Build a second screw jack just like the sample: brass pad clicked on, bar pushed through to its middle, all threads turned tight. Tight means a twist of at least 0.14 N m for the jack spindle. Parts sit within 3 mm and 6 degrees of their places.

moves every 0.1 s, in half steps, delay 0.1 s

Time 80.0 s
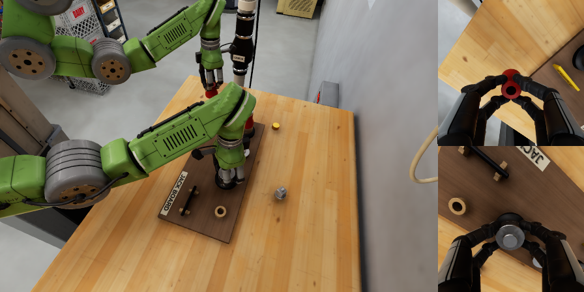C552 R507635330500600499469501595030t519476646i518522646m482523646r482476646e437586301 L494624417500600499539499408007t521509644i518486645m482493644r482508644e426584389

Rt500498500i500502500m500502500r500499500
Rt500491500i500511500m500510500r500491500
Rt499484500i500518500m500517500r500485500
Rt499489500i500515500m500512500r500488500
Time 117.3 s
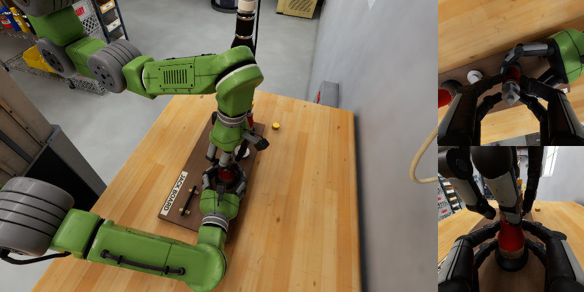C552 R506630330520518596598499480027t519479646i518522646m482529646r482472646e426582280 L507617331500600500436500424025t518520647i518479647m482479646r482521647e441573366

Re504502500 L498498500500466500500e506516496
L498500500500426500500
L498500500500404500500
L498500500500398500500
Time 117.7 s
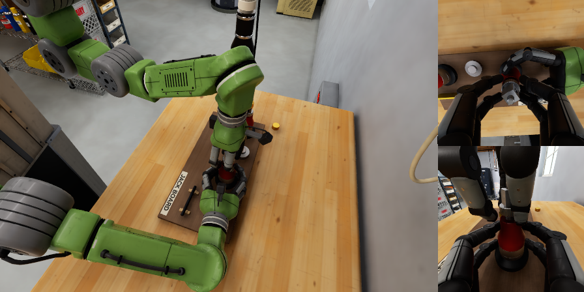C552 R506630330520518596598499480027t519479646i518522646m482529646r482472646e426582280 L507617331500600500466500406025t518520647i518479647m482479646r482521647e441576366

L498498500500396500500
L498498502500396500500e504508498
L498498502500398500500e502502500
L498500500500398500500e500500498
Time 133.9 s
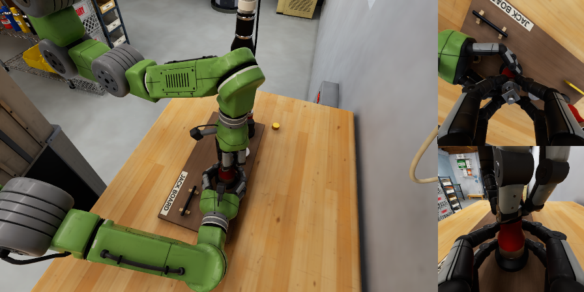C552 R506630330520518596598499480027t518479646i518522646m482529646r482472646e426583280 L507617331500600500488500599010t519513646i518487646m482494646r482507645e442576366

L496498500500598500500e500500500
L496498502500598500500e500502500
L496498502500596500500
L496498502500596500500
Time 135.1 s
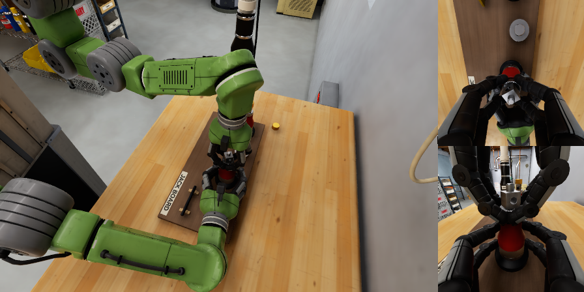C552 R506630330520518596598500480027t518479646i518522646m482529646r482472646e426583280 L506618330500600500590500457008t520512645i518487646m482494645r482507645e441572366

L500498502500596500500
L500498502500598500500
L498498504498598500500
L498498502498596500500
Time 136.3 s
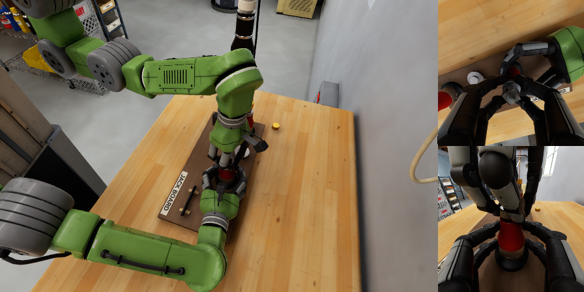C552 R506630330520518596598499480027t519479646i518522646m482529646r482472646e426583280 L507618331500600500433500426008t520512645i518487646m482494645r482507645e440572367

hold
Rt500511496i499484495m499484496r499516496 Lm500511495
Rt500510497i499486496m499486497r499514497
Rt500508497i499488496m499488498r499512497 Lt499493497i500511495
Ri499488496m499488498r499512497 L498498500t499496498i500507497m500505497r500495498
Ri499487496m499488497r499512497 Lt499503500i500499500m500494500r500505501
Ri499487496m499488497r499512497 Lt499507501i500493501m500487501r500512502
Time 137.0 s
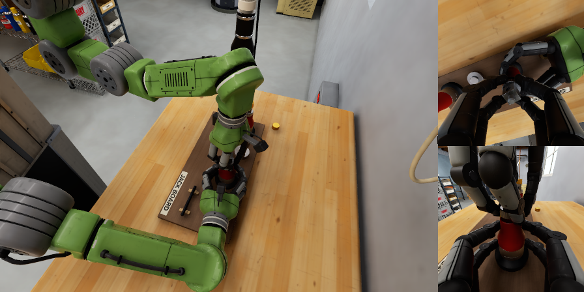C552 R506630330520518596598499480027t519479646i518522646m482530646r482471646e426583280 L507618331500600500433500426009t520513646i518487646m482494646r482508645e441575366

Lt499507501i500492501m500486501r500513501
L498498500t499506501i500492501m500487501r500512501
Lt500502500i500497500m500494500r500505500
Lm500499500r500501500
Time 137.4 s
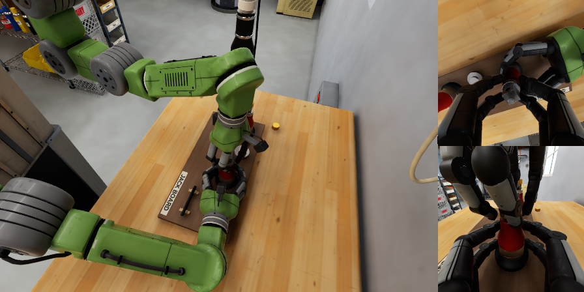C552 R506630330520518596598499480027t519479646i518522646m482530646r482471646e426583280 L507618331500600500433500426024t519520647i518480647m482480646r482520646e441575366

Li500501500
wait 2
L498500500500458500500
L498500500500416500500
L498500500500398500500
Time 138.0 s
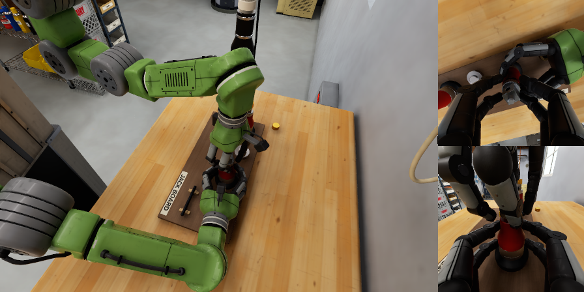C552 R506630330520518596598499480027t519479646i518522646m482530646r482471646e426583280 L507618331499600500435500424025t519520646i518479647m482479646r482521647e441575366

L498500500500396500500
L498500500500396500500
L498498502502398500500e502502498
L498498502502398500500e500494500
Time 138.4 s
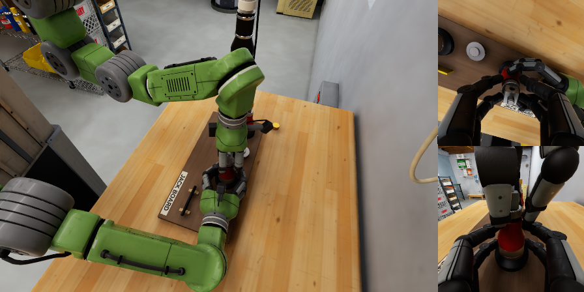C552 R506630330520518596598499480027t519479646i518522646m482529646r482471646e426583280 L507618331500600500513500401025t519520646i518479647m482479646r482521647e443580365

L496498500500396498500e498496500
L496502500500396498500
Re502502500 L498498500500396500500e502500498
L500498500500398500500e506496498
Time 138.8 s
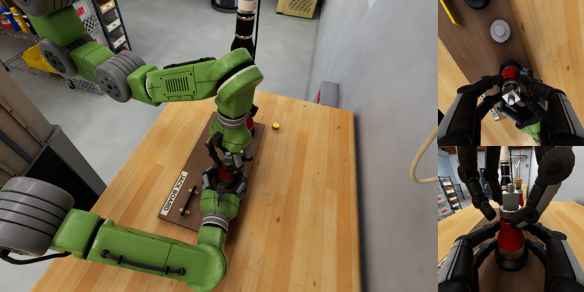C552 R506630330520518596598499480027t519479646i518522646m482529646r482471646e426582280 L506618331500600500578500437025t519520646i518479647m482479646r482521647e442580366

L500498500500398500500e504496500
L498500500500398500500e504500500
L498498500500396500500e502496500
L498500500500396500500e504500500
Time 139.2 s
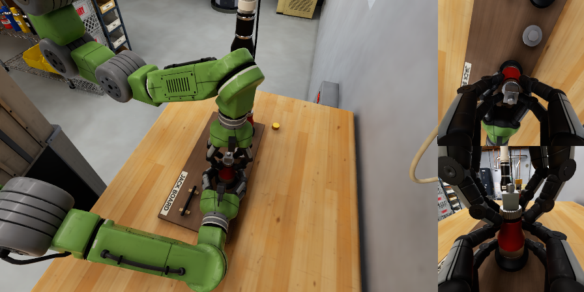C552 R506630330520518596598499480027t519479646i518522646m482529646r482471646e426582280 L507618330500600500600500498025t519520646i518479647m482479646r482521647e442579365

L498498502500396500500e504502500
L498498502500396500500e504500500
Re502502500 L500498502500396500500e502494500
L500500502500398500500e504498500
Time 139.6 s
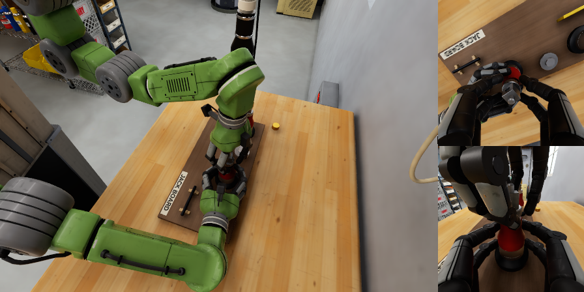C552 R506630330520518596598499480027t519479646i518522646m482529646r482471646e426582280 L507617330500600500567500574025t519520646i518479647m482479646r482521647e443579365

L498500502500398500500e504504500
L498500502500396500500e504504500
L498498502500396500500e502500500
L498498502500398500500e502500500
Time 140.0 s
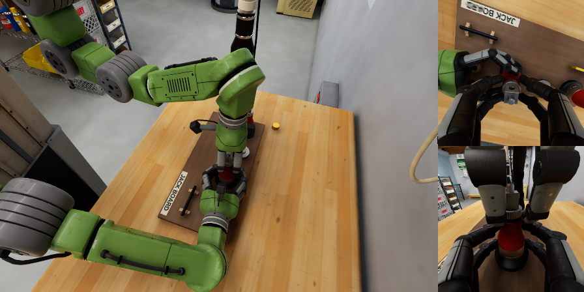C552 R506630330520518596598499480027t519479646i518522646m482529646r482471646e426583280 L507618330500600500507500600025t519520646i518479647m482479646r482521647e443579365

L498500502500396500500e502498500
L498500502500396500500e502500500
L496498502500398500500e502502500
L496498500500398498500e502502500
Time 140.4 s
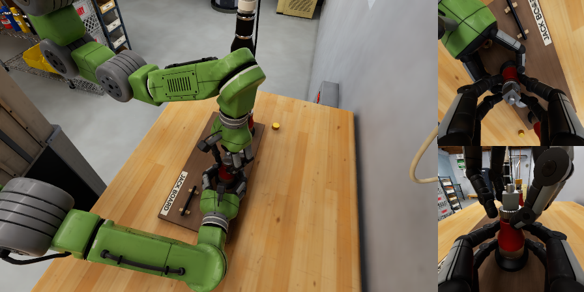C552 R506630330520518596598499480027t519479646i518522646m482529646r482471646e426583280 L507618331499600500437500577025t519520646i518479647m482479646r482521647e443579366

L496498500500396498500e502500500
L496498500500396500500
L498498502500404500500e504508498
L498500502500438500500
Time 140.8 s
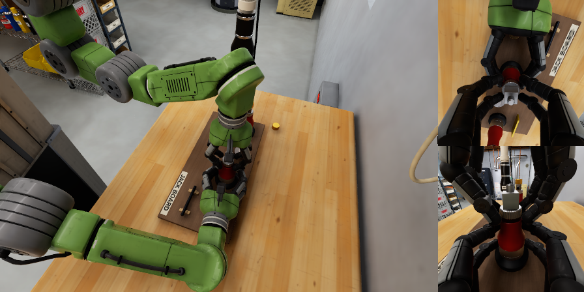C552 R506630330520518596598499480027t519479646i518522646m482529646r482471646e426583280 L507618330500600500400500503025t519520646i518479647m482479646r482521647e443580365

hold
hold
hold
Lt500495500i500505500m500504500r500495500
hold
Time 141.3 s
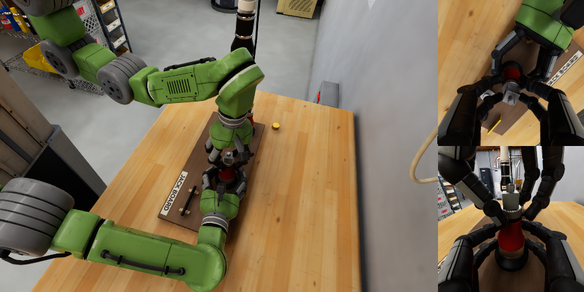C552 R506630330520518596598499480027t519479646i518522646m482529646r482471646e426583280 L507618331500600500403500476025t519520646i518479647m482479646r482521647e443581365

Lt500495500i500506500m500505500r500495500
Lt500495500i500506500m500505500r500495500
Lt500495500i500506500m500505500r500495500
Lt500495500i500506500m500505500r500495500
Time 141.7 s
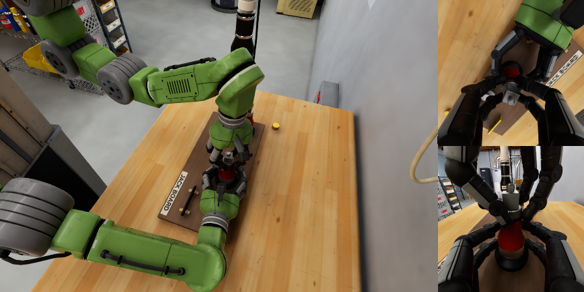C552 R506630330520518596598499480028t519479646i518522646m482529646r482471646e426583280 L507618331500600500403500476013t519515647i518485647m482484646r482516647e443581365

Lt500501500i500500499m500505500r500495500
Lt500497498i500507497m500505498r500495498
Lt500491496i500514494m500512495r500488495
Lt500489496i500516493m500513494r500486493
hold
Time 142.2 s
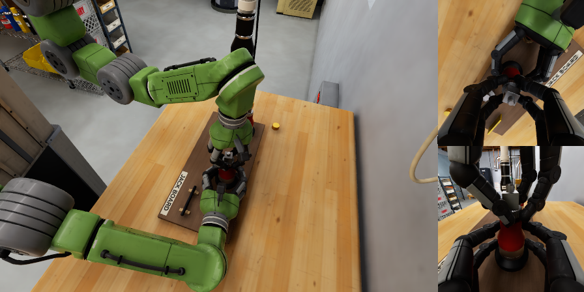C552 R506630330520518596598499480028t519479646i518522646m482529646r482471646e426583280 L507618331500600500403500476006t519511646i518488647m482489646r482512646e443581365

Lt499492497
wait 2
L498498502500538500500
Rt499509497i501488496m501488498r501513497 L498498502500578500500
L498498500500596500500
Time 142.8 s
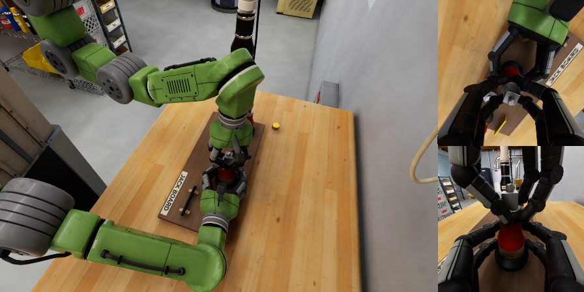C552 R506630330520518596598499480027t519478646i518522646m482529646r482471646e426583280 L507618331500600500400500494006t519510646i518488647m482490646r482511646e443580365

L498498500500598500500
Ri501487497m501487498r501514497 L498498500500598500500
Rt500511496i501486496m501485497r501516496 L498498500500598500500t499492496i500516493m500510495r500488495
Rt500513496i501484495m501484496r501518495 L498498500500598500500t498490496i500518492m500512494r500486494e498492500
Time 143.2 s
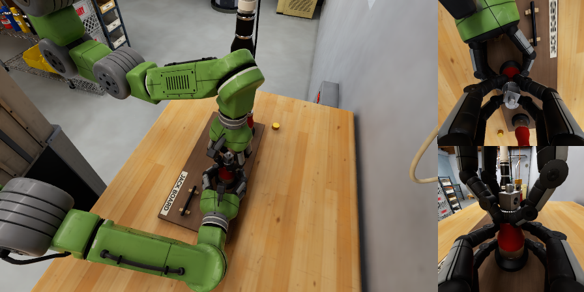C552 R506630330520518596598500480027t518478646i518522646m482529646r482471646e426583280 L507618331500600501421500561006t520510646i518488647m482491645r482510645e442577366

Rt500514495i501483494m501483496r501519495 L498498500500596500500t498492496i500516493m500510495r500488495e500500498
Ri501484494m501483496r501519495e506494498 L498498500500596500500t498491496i500518492m500511494r500487494e504504498
Ri501484495m501483496r501520495 L498498500500598500500t498490495i500521491m500513493r500485493
L496498500500600500500t497489495i500522490r500486493e500496500
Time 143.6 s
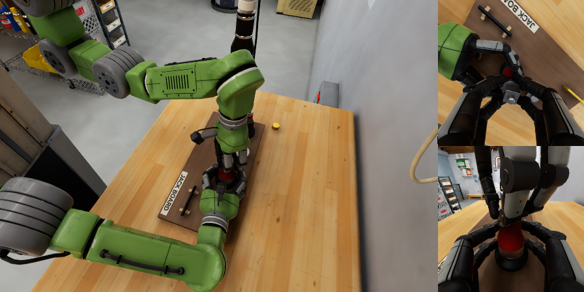C552 R506630330520518596598499479026t519479646i518521646m482529646r482471646e426582280 L507618330500600501470500595006t521509645i518487647m482494645r482508645e442577366

Rt499511496i501487496m501486497r501517496 L496498502500598502500e500498498
Rt499513495i501485495m501484496r501519495 L498498500500598502500t497492496i500520491m500509495r500486493e502500498
Ri501484495m501483496r501519495 L498498500500598500500t497495497i500516493m500505497r500490495e502502498
Rt500512495i501486495m501485496r501517495 L496496502500598500500e500502500
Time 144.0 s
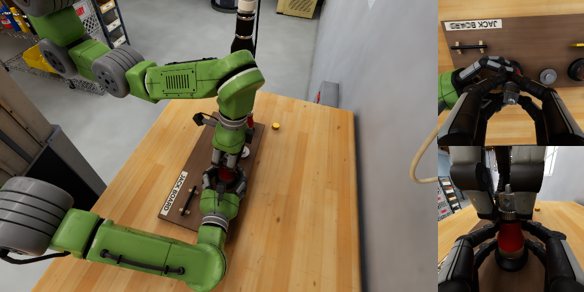C552 R506630330520518596598499480026t518479646i518521646m482529646r482471646e426582280 L507618330500600500549500587005t521508645i518487647m482494644r482509645e442576366

Rt500513495i501484495m501483496r501520495 L496496502500598500500t498494497i500517493m500507497r500489495
Ri501484495m501483496r501519495e504500498 L498498502500598500500t498493497e502500500
Ri501484495m501483496r501519495 L498498502500598500500t498492496i500518492m500509495r500486494e502504500
Ri501483494m501483496r501519495 L498498502500598500500t498494497i500515493m500506496r500489495
